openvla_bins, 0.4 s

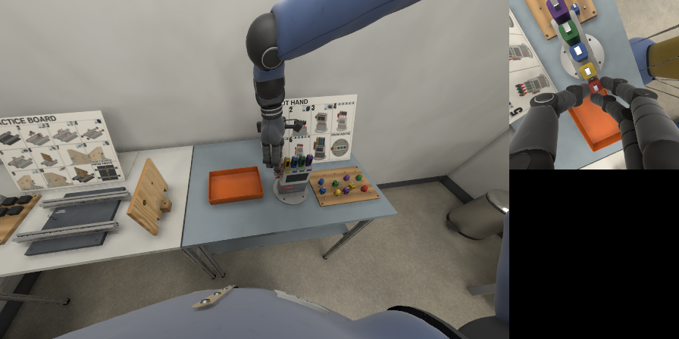R 77 -25 598, 15 73 66, -34 67 -66, 5, tips 0 -17 176, 15 18 178, -15 4 175. Base. Camera 613, 0 -66 -75

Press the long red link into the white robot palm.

128 131 132 128 128 128 0 128 127 128 128 127 127 128 128 128 128 128 128
